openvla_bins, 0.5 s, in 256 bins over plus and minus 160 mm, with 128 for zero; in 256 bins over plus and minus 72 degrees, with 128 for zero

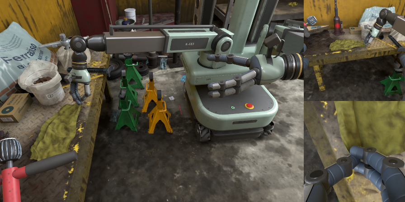R -316 -1 808, -11 92 38, -96 -19 19, 0, tips 0 0 145, 12 2 146, -12 4 147. L 157 -74 460, -96 2 29, 20 -67 71, 126, tips 0 75 145, 12 -74 147, -12 -74 147. Camera 1024, -4 -73 -68

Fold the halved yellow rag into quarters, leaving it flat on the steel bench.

128 128 128 128 128 128 0 128 128 128 128 128 128 128 128 128 128 128 128 128 128 128 255 128 128 128 128 128 128 128 128 128
